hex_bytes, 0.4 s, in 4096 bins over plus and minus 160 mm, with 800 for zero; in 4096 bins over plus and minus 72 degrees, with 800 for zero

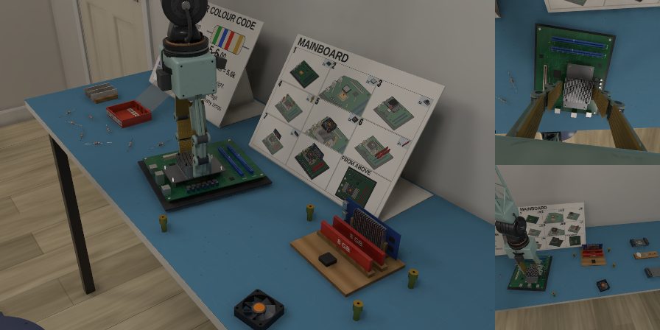R -121 563 984, 0 100 0, 43 0 -90, 82. Camera 632, 0 51 86, 100 0 0

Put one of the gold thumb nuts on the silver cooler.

7FD80E6BF800800800889
